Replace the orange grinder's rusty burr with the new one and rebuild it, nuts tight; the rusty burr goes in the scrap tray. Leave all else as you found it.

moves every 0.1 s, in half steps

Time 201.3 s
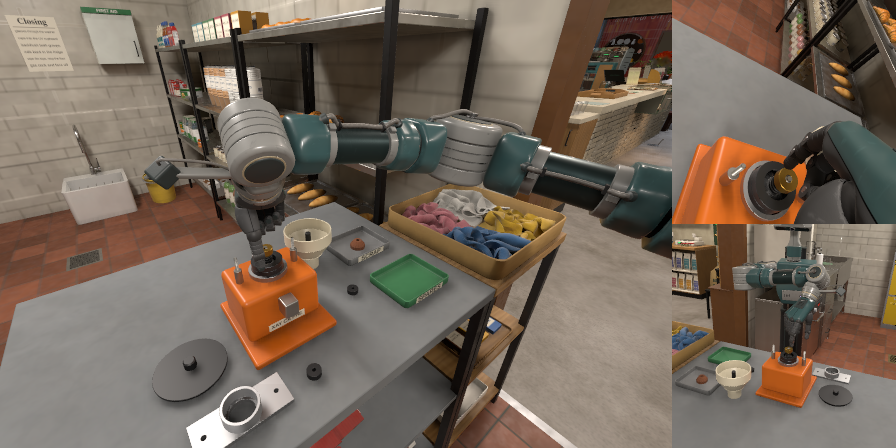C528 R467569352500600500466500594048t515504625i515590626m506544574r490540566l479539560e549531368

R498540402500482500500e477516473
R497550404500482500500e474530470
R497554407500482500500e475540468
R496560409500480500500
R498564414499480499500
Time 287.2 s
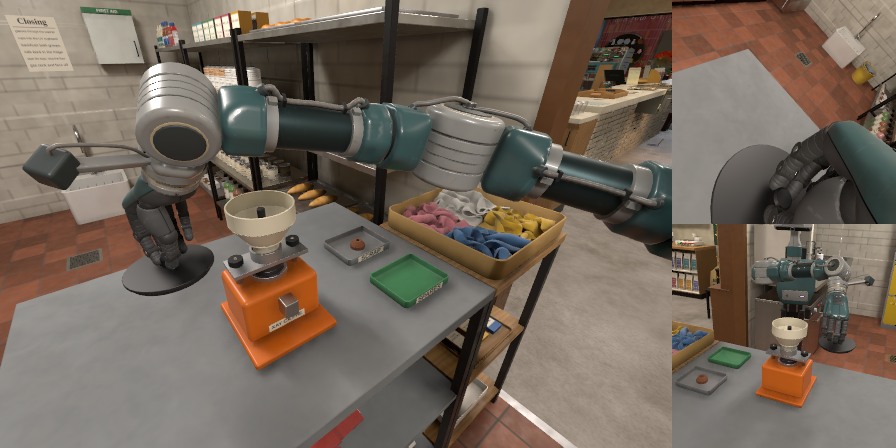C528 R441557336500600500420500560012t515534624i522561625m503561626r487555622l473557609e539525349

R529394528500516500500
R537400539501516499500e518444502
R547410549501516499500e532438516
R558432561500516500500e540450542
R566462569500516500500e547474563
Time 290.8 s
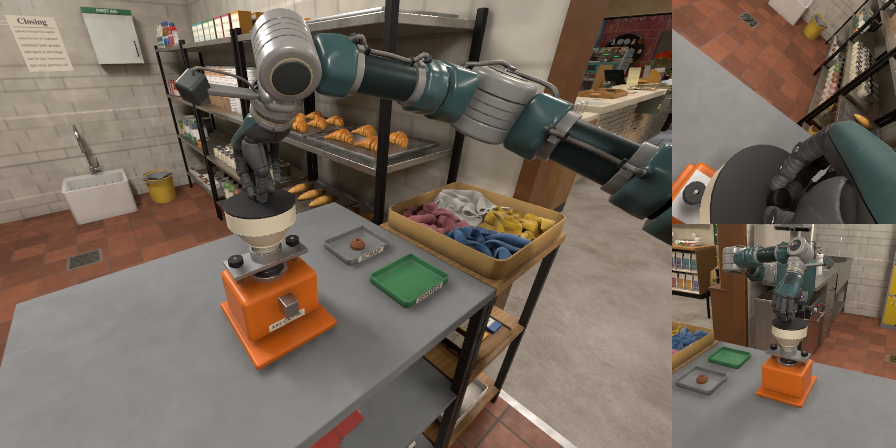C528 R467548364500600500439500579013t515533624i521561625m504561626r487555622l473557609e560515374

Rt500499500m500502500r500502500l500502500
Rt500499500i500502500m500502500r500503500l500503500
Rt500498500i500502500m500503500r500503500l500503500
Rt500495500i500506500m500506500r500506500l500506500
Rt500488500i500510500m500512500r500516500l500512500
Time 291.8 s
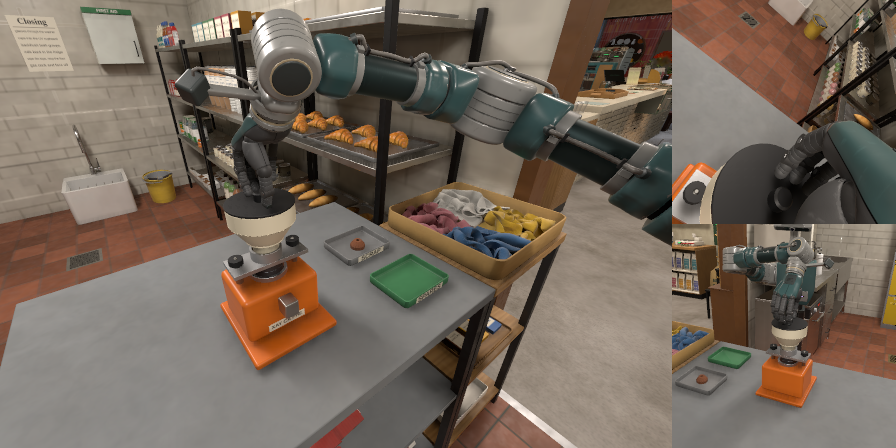C528 R467548364500600500439500579045t515517624i521575625m504578625r487574622l473576609e560516374

R500498497m500497500
R500494497m500498500
R502480496i500499500
R503462494t500497500i500501500m500502500r500503500l500503500
R514452498t500491500i500507500m500508500r500509500l500509500
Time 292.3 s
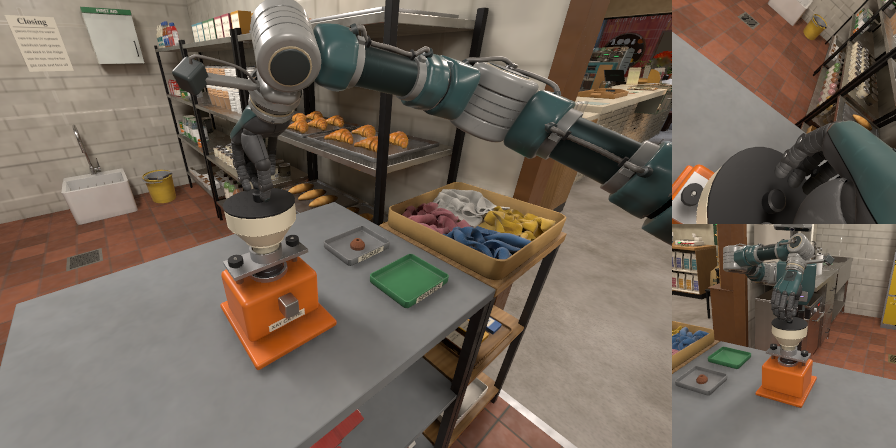C528 R467544364500600500439500579041t515519625i521575625m504575625r487575622l473577609e560514373

R533450499t500486500i500513500m500513500r500514500l500514499
R561454506t500483500i500517500m500517500r500517500l500515497e545474527
R586458509t500482500i500516500m500518500r500517500l500514495
R600468509t500483498i500516499m500518500r501514500l500513494
R600474509t500488498i500512499m500513500r500512500
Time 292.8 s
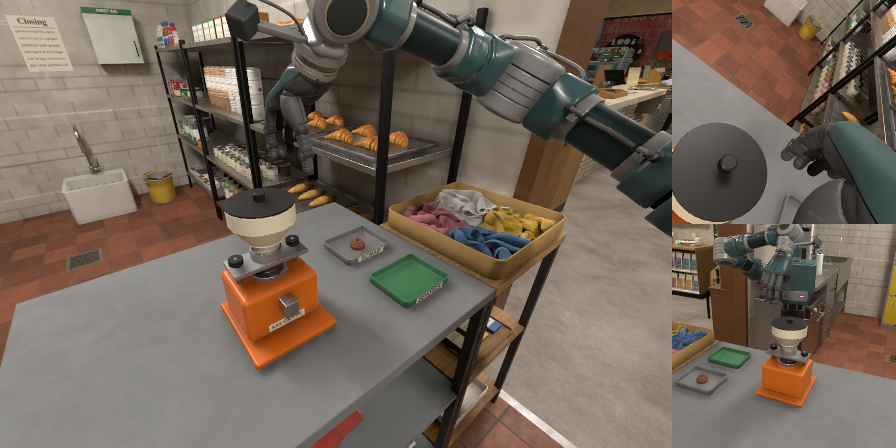C528 R485533366500600500439500579090t515495625i521599625m504599626r487599622l472599605e573508381

R588482508l500505497
R569488503
R541494500t500499500
hold
Rl500499501
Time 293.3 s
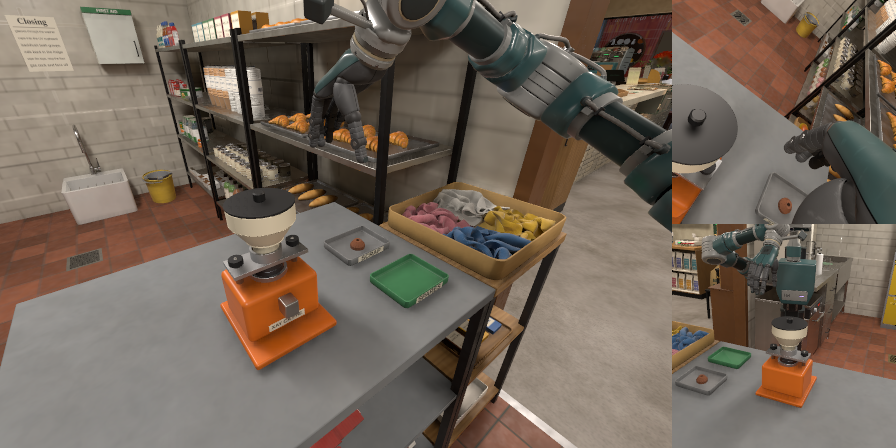C528 R500530368500600500439500579096t515488623i521606624m504606625r487606622l472604602e584508387

hold
R502498496l499500500
Rl500501500
hold
hold
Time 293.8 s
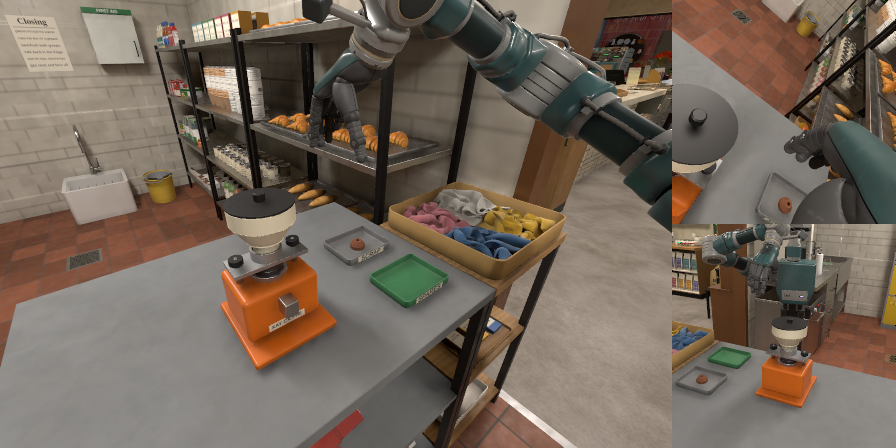C528 R500530368500600500439500579096t515488623i521606624m504606625r487606622l472604603e584508387

hold
hold
hold
hold
hold
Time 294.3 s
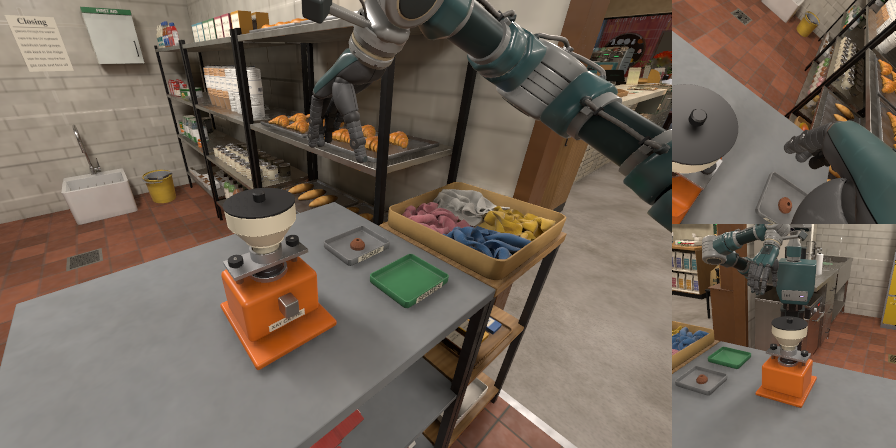C528 R500530368500600500439500579096t515488623i521606624m504606625r487606622l472604602e584508387

hold
hold
hold
hold
hold
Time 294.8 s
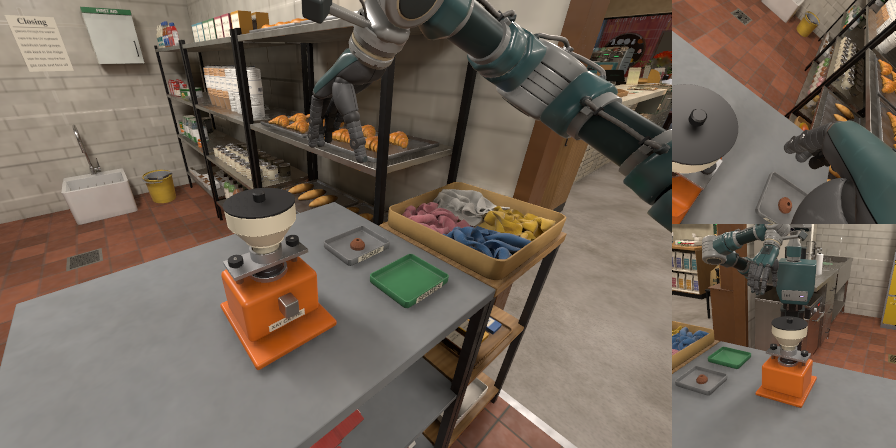C528 R500530368500600500439500579096t515488623i521606624m504606625r487606622l472604602e584508387

done
